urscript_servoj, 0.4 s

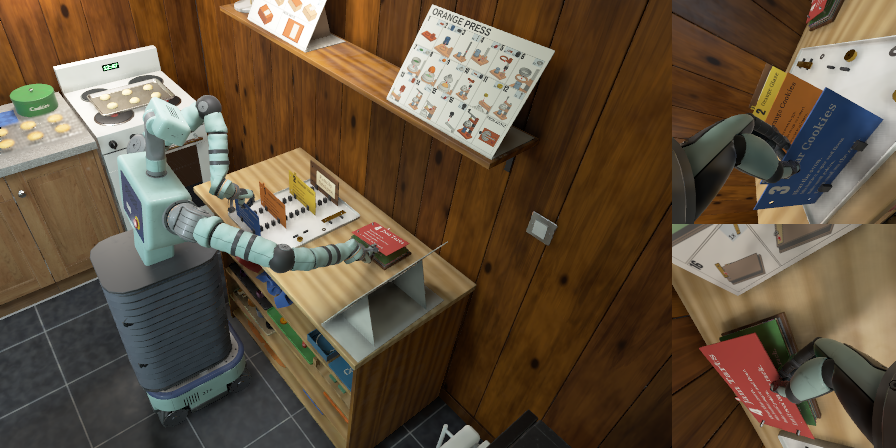R joints 61 67 -68 60 132 -28 137, 698 -422 64, 90 44 -5, -1 -11 -99, 0, tips 13 34 104, 16 43 105, 4 44 105. L joints 140 13 -113 123 105 -89 159, 365 -2 125, 8 30 -95, -100 -3 -9, 10, tips 12 -28 104, 18 -51 105, 3 -51 105. Torso joints 212. Base. Camera -251 -1481 1391, 44 62 -65, 83 -56 3
servoj([1.0672, 1.1712, -1.1884, 1.0456, 2.3041, -0.4811, 2.3983]) # right
rq_move(255) # right
set_thumb([0.013, 0.034, 0.104]) # right
set_index([0.016, 0.043, 0.105]) # right
set_middle([0.004, 0.044, 0.105]) # right
servoj([2.4454, 0.2339, -1.9726, 2.1480, 1.8402, -1.5446, 2.7684]) # left
rq_move(223) # left
set_thumb([0.012, -0.028, 0.104]) # left
set_index([0.018, -0.051, 0.105]) # left
set_middle([0.003, -0.051, 0.105]) # left
set_torso([0.212])
set_base([0.000, 0.000, 0.0000])

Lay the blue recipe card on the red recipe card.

servoj([1.0209, 1.1515, -1.1419, 1.0379, 2.3120, -0.4417, 2.3345]) # right
set_thumb([0.015, 0.049, 0.097]) # right
set_index([0.016, 0.033, 0.101]) # right
set_middle([0.004, 0.041, 0.104]) # right
set_index([0.019, -0.051, 0.105]) # left
set_base([0.000, 0.000, -0.0002])
